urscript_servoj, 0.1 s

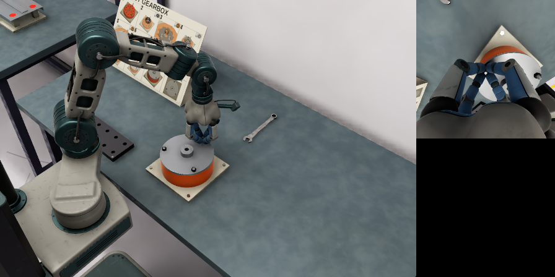R joints -48 81 15 109 0 56 155, 476 -71 954, 0 0 -100, -99 13 0, 8, tips 0 -13 157, 14 0 157, 0 14 157, -14 0 157. Torso joints 590. Base. Camera -242 -740 1966, 52 46 -72, 67 -74 0
servoj([-0.8361, 1.4054, 0.2621, 1.9000, -0.0021, 0.9751, 2.7082])
rq_move(242)
set_thumb([0.000, -0.013, 0.157])
set_index([0.014, 0.000, 0.157])
set_middle([0.000, 0.014, 0.157])
set_ring([-0.014, 0.000, 0.157])
set_torso([0.590])
set_base([0.000, 0.000, 0.0000])

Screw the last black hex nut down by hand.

servoj([-0.8309, 1.4045, 0.2685, 1.8986, -0.0059, 0.9783, 2.8379])
rq_move(243)
set_thumb([0.000, -0.014, 0.157])
set_index([0.015, 0.000, 0.157])
set_middle([0.000, 0.015, 0.157])
set_ring([-0.015, 0.000, 0.157])
set_base([0.000, 0.000, -0.0001])
